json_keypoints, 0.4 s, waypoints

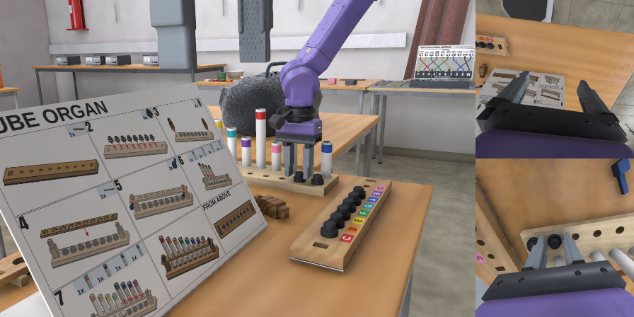R 491 -220 45, 0 -1 -100, 100 7 0, 34. L 301 330 327, 0 0 -100, 0 100 0, 94. Base. Camera 102 604 330, 54 -80 -27, -83 -56 -2
{"right": {"points": [491.4, -219.0, 165.3, 464.4, -221.8, 45.3, 518.3, -218.0, 45.3]}, "left": {"points": [301.7, 329.7, 446.9, 301.4, 386.5, 326.8, 301.3, 272.5, 327.0]}, "base": [0.0, 0.0, 0.000]}

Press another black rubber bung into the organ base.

{"right": {"points": [491.0, -220.0, 164.9, 481.4, -220.6, 44.8, 501.4, -219.2, 44.9]}, "left": {"points": [301.5, 329.8, 446.6, 301.2, 386.6, 326.5, 301.2, 272.6, 326.7]}, "base": [-0.1, 0.0, 0.000]}
